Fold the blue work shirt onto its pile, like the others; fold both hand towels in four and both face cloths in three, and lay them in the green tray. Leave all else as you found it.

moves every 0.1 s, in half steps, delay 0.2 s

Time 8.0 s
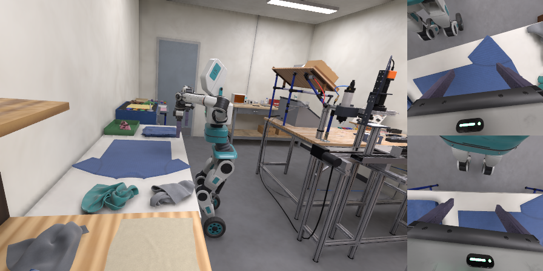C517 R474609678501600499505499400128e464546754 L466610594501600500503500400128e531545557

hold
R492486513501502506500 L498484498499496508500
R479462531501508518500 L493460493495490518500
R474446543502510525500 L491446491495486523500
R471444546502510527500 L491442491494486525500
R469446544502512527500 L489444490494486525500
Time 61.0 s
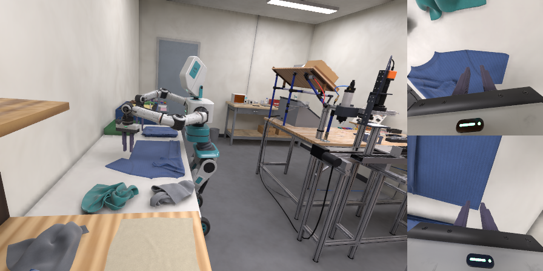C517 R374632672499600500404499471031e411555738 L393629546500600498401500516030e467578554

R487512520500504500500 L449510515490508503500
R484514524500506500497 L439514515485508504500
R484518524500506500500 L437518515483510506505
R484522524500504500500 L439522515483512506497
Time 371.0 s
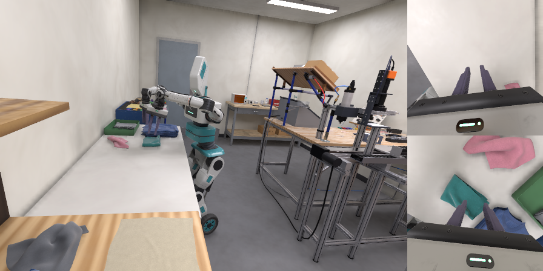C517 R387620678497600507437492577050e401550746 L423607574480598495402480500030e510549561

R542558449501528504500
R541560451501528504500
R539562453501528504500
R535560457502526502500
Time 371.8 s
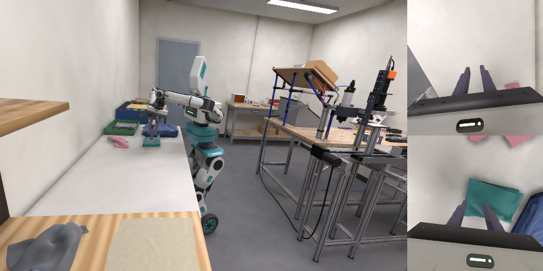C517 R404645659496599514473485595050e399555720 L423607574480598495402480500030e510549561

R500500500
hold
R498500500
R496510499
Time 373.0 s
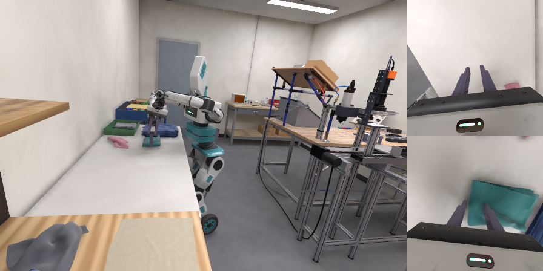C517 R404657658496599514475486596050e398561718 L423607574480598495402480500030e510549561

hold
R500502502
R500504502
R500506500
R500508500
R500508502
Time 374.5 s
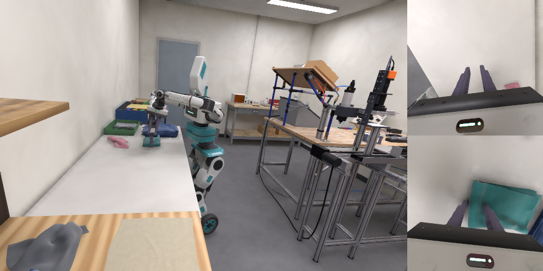C517 R404659659496599514475486596050e397562718 L423607574480598495402480500030e510549561

R500504502500500500460
R500504500500500500460
R500504500500500500460
R500506498500500498490
R500508502500500498495
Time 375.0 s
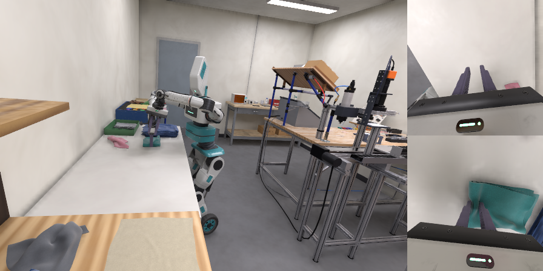C517 R404659659495599514476485596011e397562717 L423606574480598495402480500030e510549561

R500508502500498500495
R502508502500498500495
R502508502
R500504502500500500492
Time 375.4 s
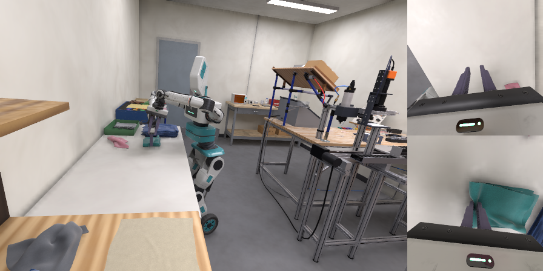C517 R404659659496599514475485596015e397562717 L423607574480598495402480500030e510549561

R500504500500500500495
R500506500500500498495
R502506502500500498495
hold
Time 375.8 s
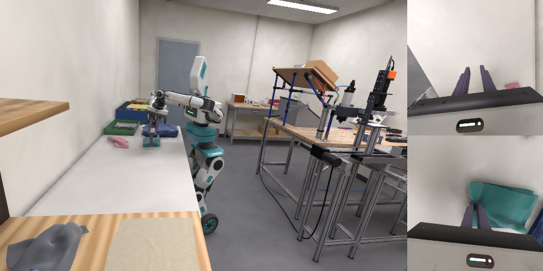C517 R404658659496599514475485596011e397562717 L423607574480598495402480500030e510549561

hold
R500508502500500500500
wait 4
R499488504
R499466508500498500500
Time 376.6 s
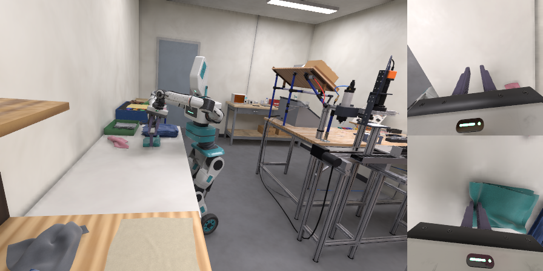C517 R404659659496599514475486596011e397562718 L423606574480598495402480500030e510549561

R499446510500496500500
R497432510502496500500
R494426511502494500500
R494426515502494500500
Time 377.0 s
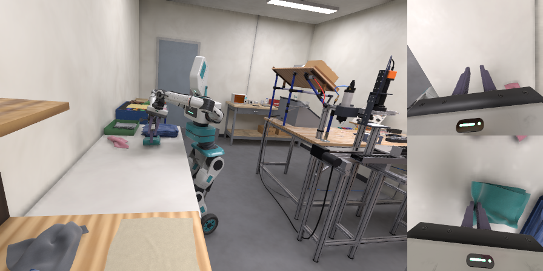C517 R403648661495599514473486595010e398557722 L423607574480598495402480500030e510549561

R493428517502492500500
R493428517502490502500
R493428519502490502500
R491430521502488502500
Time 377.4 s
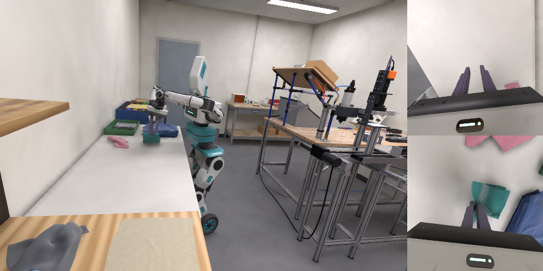C517 R401631664493599514468485593010e400550728 L423607574480598495402480500030e510549561

R489432523502488502500
R487432522501488504500e516468527
R486432524501488504500
R484432526501488504500
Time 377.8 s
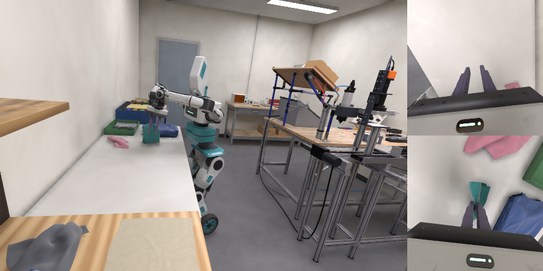C517 R399616669490599513460484590009e402543734 L423607574480598495402480500030e510549561

R478434527503484505500
R471438530503480508500
R463442529504476513500
R456444528504474513500
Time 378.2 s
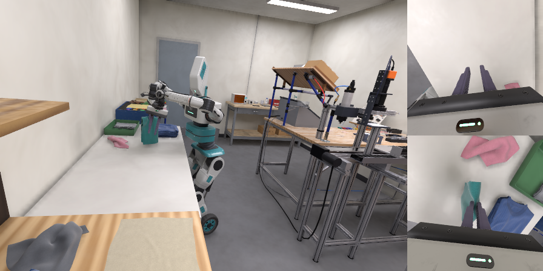C517 R394601675484598512450481585009e405539741 L423607574480598495402480500030e510549561

R450448527504474513500
R447454531504476513500
R443460532504474513500
R441466534504474515500e509500536
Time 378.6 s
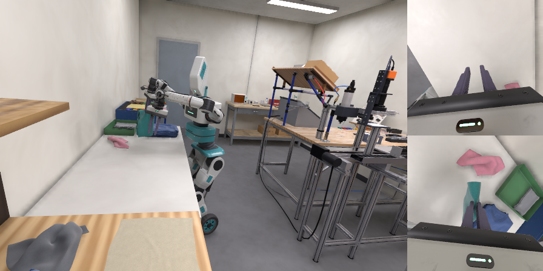C517 R383590681472596510437474573009e407537747 L423607574480598495402480500030e510549561

R438476535504474515500e509504538
R438486537506474515500e504512539
R436492539506476515500e504518541
R437494541506476515500
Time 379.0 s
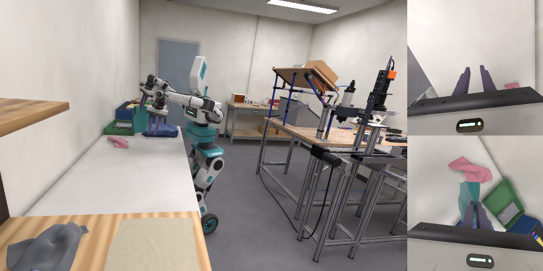C517 R369584689461592507427465559009e408539756 L423606574480598495402480500030e510549561

R437494541506478515500
R437494541506478515500
R438496539506478515500
R438496539506480515500
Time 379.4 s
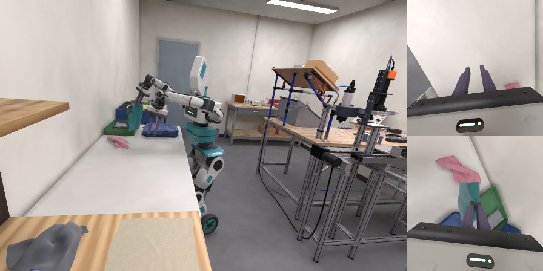C517 R355583698451587503422455544009e409544765 L423607574480598495402480500030e510549561

R437494541506480515500
R439494542506480515500
R439496544506480515500
R437498545508482515500e512520530
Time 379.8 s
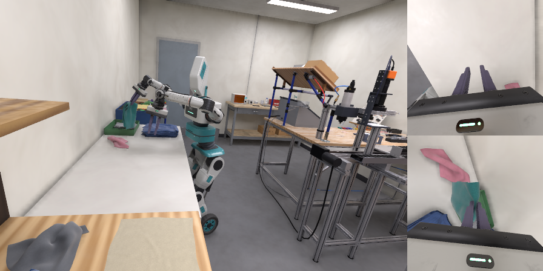C517 R341581706442581497422445530009e411550772 L423607574480598495402480500030e510549561

R439500546510486516500e511516524
R440500548510488516500e509518522
R442502550510488514500
R444504550512490516500
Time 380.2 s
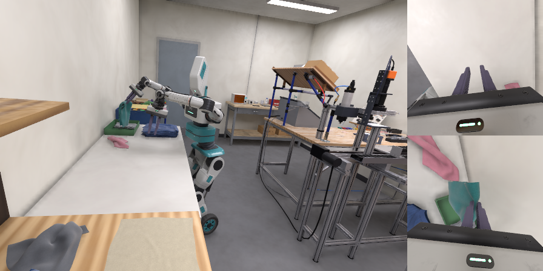C517 R327581717434575495426435517009e413554778 L423607574480598495402480500030e510549561

R444506550512490516500
R444506549512490516500
R443508546512490516500
R439510542512488516500
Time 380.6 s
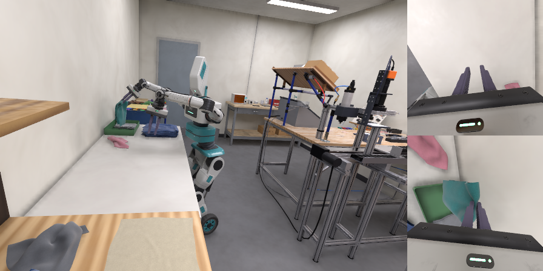C517 R315582727427568496432427505009e415559782 L423607574480598495402480500030e510549561

R435514533512488518500
R432518524512490518500
R435526517512490518500
R440534509510492516500
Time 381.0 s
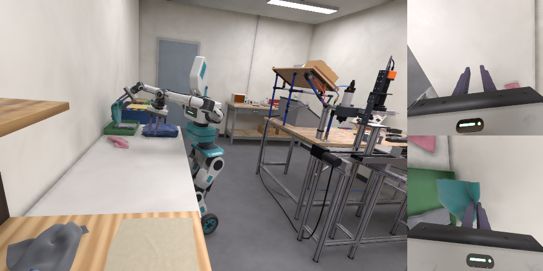C517 R300586735419559495441419493009e414563782 L423607574480598495402480500030e510549561

R455532504506496513500e493502491
R472524500503496508500
R486510498501498504500
hold
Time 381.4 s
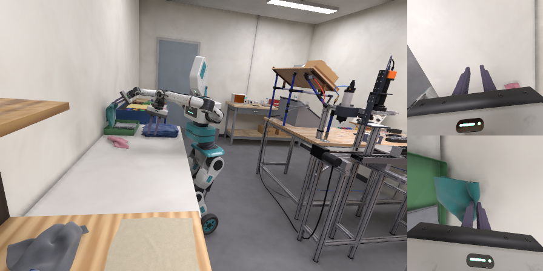C517 R290592736415552494449415486009e412564780 L423607574480598495402480500030e510549561

R500498500500500502500
hold
hold
hold
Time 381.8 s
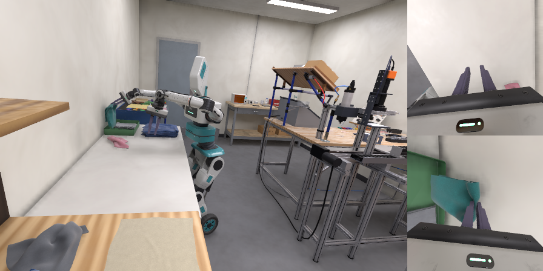C517 R290593736414551494450415486009e412564780 L423607574480598495402480500030e510549561

hold
hold
hold
hold
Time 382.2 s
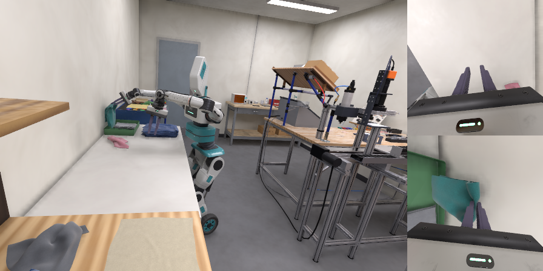C517 R290593736414551494450415486009e412564780 L423607574480598495402480500030e510549561

hold
hold
hold
hold
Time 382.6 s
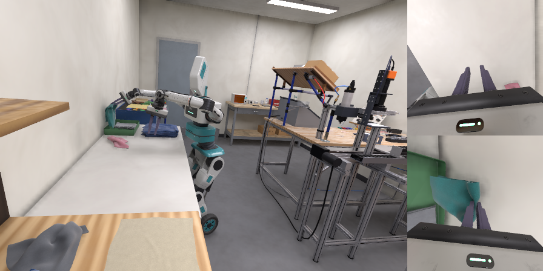C517 R290593736414551494450415486009e412564780 L423607574480598495402480500030e510549561

hold
hold
hold
hold
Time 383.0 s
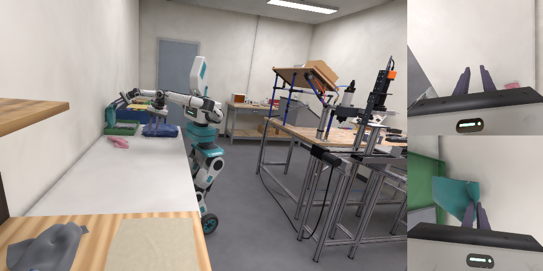C517 R290593736414551494450415486009e412564780 L423607574480598495402480500030e510549561

R500500500
hold
hold
hold
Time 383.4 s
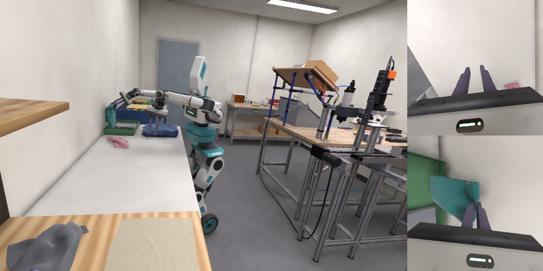C517 R290593736414551494450415486009e412564780 L423607574480598495402480500030e510549561

hold
hold
R499514494
R497532490
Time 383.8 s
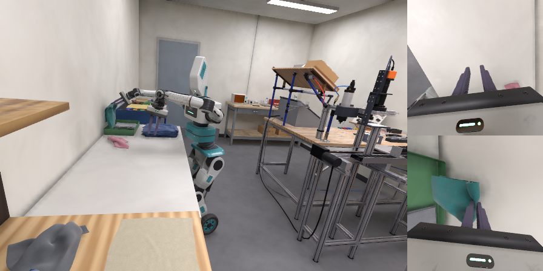C517 R290593736414551494450415486009e412564780 L423607574480598495402480500030e510549561

R496548489
R499556494
R508560499503500496500
R518558503503500490500
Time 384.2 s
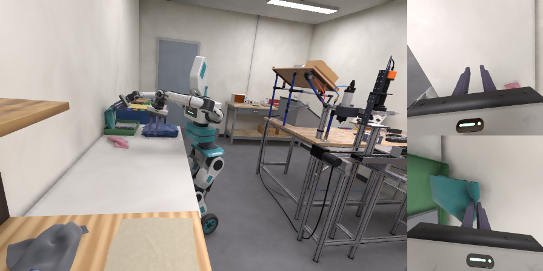C517 R289602734414551494450415486009e411566779 L423607574480598495402480500030e510549561

R536550505505502482500
R551542507505502477500
R557538508506502473500
R557538508506502471500
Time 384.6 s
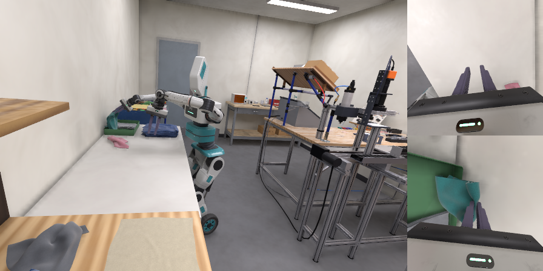C517 R296614735421561497440421484009e412568781 L423607574480598495402480500030e510549561

R557540508509504469500
R555542508509504467500
R551544507511504467500e490486484
R549548509513506469500e487486480
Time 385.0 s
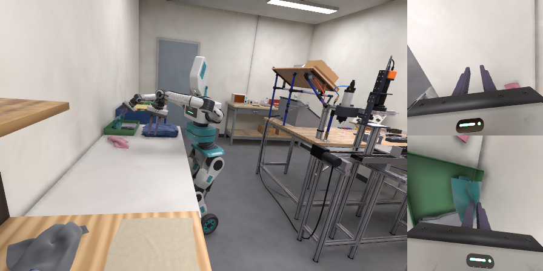C517 R309623737436577503424438481009e412567781 L423607574480598495402480500030e510549561

R546550507513506469500
R544552506513506469500
R542554506511504469500
R542554506509504469500
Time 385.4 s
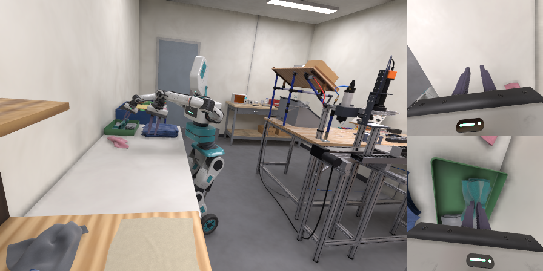C517 R319634739456589513411459480009e409566776 L423607574480598495402480500030e510549561

R539556508508504471500
R536554505506504471500
R528544504503504476500
R518530505502502484500
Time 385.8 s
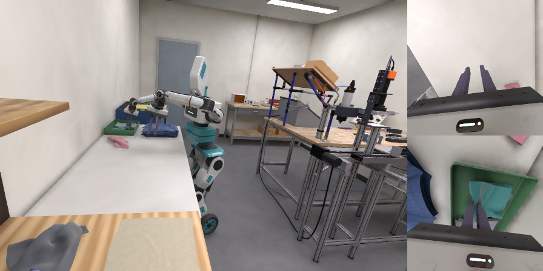C517 R328647741477595519404481481009e404567769 L423607574480598495402480500030e510549561

R510514503
R504504501
R500500500500500498500
R500500500
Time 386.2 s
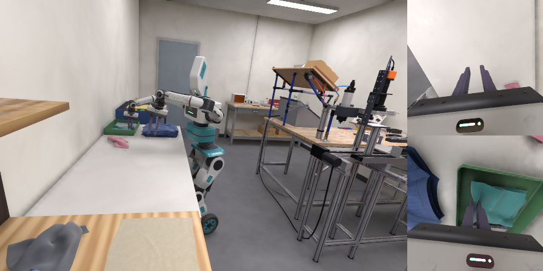C517 R330651741484597520403488481009e403568767 L423607574480598495402480500030e510549561

hold
hold
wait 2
R502500502
hold
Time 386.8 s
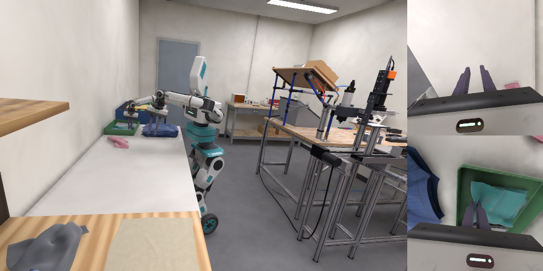C517 R330651741485597521402488481009e403569767 L423607574480598495402480500030e510549561

hold
hold
hold
hold
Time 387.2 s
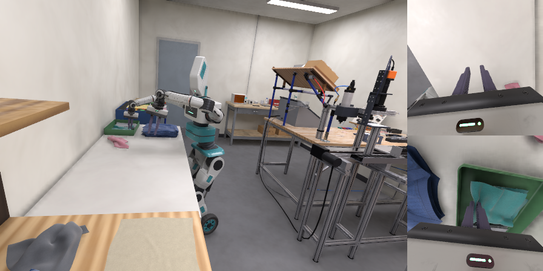C517 R331651742485597521402488481009e403569767 L423607574480598495402480500030e510549561

hold
R506508501500502498500
R514514500501502496500
R516516502501500494500
R516516502501500494500
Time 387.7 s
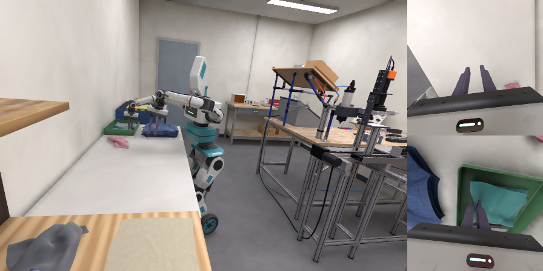C517 R331652742485597521402489482009e403569767 L423607574480598495402480500030e510549561

R510510501
R504504501
hold
hold
